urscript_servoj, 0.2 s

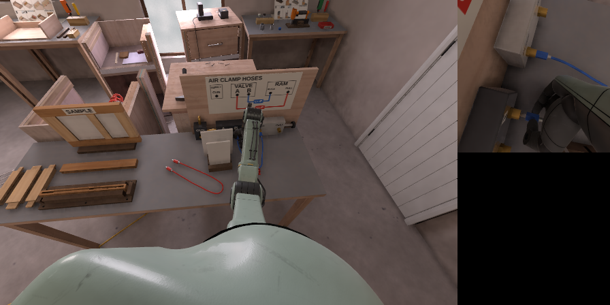R joints -21 36 68 7 -93 100, 690 309 840, -4 73 -69, 26 -66 -71, 3, tips 23 38 129, 25 67 130, 8 54 75, -14 52 67. Torso joints 629. Base. Head 28 53. Camera 95 35 1601, 53 28 -80, 47 -88 0
servoj([-0.3695, 0.6267, 1.1865, 0.1258, -1.6274, 1.7404])
rq_move(247)
set_thumb([0.023, 0.038, 0.129])
set_index([0.025, 0.067, 0.130])
set_middle([0.008, 0.054, 0.075])
set_ring([-0.014, 0.052, 0.067])
set_torso([0.629])
set_base([0.000, 0.000, 0.0000])
set_head([0.4949, 0.9298])

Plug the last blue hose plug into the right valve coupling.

servoj([-0.3723, 0.6392, 1.1620, 0.1249, -1.6158, 1.7422])
rq_move(255)
set_thumb([0.024, 0.049, 0.124])
set_index([0.026, 0.058, 0.125])
set_middle([0.008, 0.054, 0.074])
set_base([0.000, 0.000, -0.0001])
